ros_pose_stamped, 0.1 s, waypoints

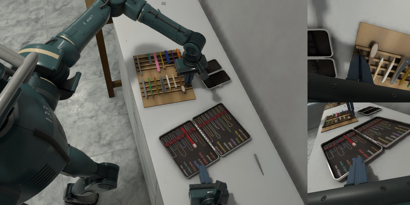R 536 100 818, -19 90 -39, 98 21 1, 0. L 454 452 816, 0 1 -100, -93 -36 0, 4. Base. Camera 422 -244 1747, -8 52 -85, 99 16 1
right_pose: {position: {x: 0.5358, y: 0.0998, z: 0.8177}, orientation: {x: -0.523, y: -0.650, z: -0.349, w: 0.426}}
right_gripper: {position: 0.0000}
left_pose: {position: {x: 0.4536, y: 0.4521, z: 0.8159}, orientation: {x: -0.826, y: 0.564, z: 0.003, w: 0.004}}
left_gripper: {position: 0.0036}
base: {forward: 0.0000, left: 0.0000, turn_left: 0.000}

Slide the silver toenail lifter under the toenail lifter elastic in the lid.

right_pose: {position: {x: 0.5354, y: 0.0991, z: 0.8120}, orientation: {x: -0.525, y: -0.653, z: -0.345, w: 0.423}}
right_gripper: {position: 0.0002}
left_pose: {position: {x: 0.4548, y: 0.4507, z: 0.8306}, orientation: {x: -0.824, y: 0.567, z: 0.001, w: 0.005}}
left_gripper: {position: 0.0000}
base: {forward: 0.0002, left: -0.0002, turn_left: -0.001}
